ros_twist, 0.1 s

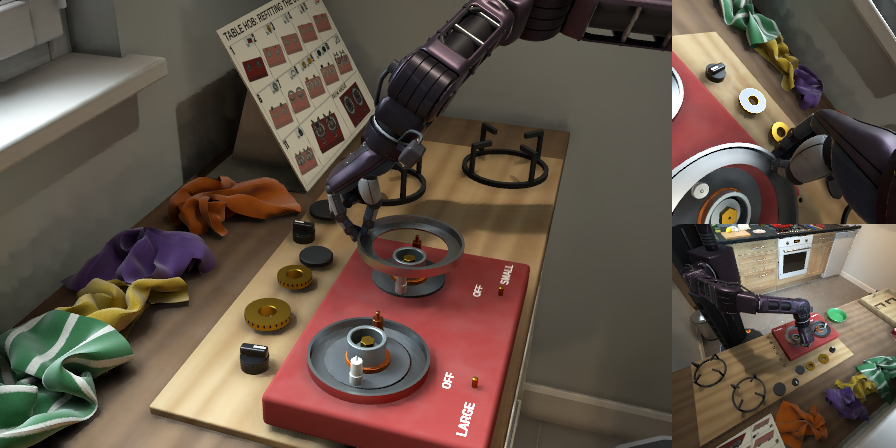R 639 -131 115, -17 4 -99, 87 -46 -16, 0, tips 14 34 104, 19 44 105, 7 43 105, -9 36 47, -18 35 43. Base. Camera 892 656 586, -24 -84 -49, -96 27 0

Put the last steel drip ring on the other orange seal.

twist: {linear: {x: 0.000, y: -0.003, z: -0.082}, angular: {x: 0.00, y: 0.00, z: 0.00}}
gripper: {position: 0.000}
thumb: {thumb_x: 0.000, thumb_y: 0.000, thumb_z: 0.000}
index: {index_x: 0.000, index_y: 0.000, index_z: 0.000}
middle: {middle_x: 0.000, middle_y: 0.000, middle_z: 0.000}
ring: {ring_x: 0.000, ring_y: 0.000, ring_z: 0.000}
little: {little_x: 0.000, little_y: 0.000, little_z: 0.000}
cmd_vel: {linear: {x: 0.000, y: 0.000}, angular: {z: 0.00}}
